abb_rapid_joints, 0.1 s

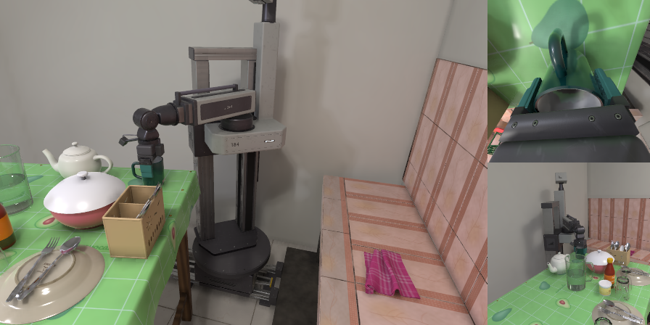R joints 65 11 11 0 -90 48, 226 -383 266, 0 0 -100, -92 39 0, 80. Torso joints 579. Base. Camera 1224 -410 729, -85 32 -41, 35 94 3
MoveAbsJ [65.5,11.0,11.0,0.2,-90.1,47.7], vmax, fine, tool0;
g_MoveTo 79.6;
Set_torso [578.7];
Set_base [0.0,0.0,0.0];

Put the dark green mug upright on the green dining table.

g_MoveTo 60.0;
Set_torso [572.8];
Set_base [0.1,0.0,0.0];
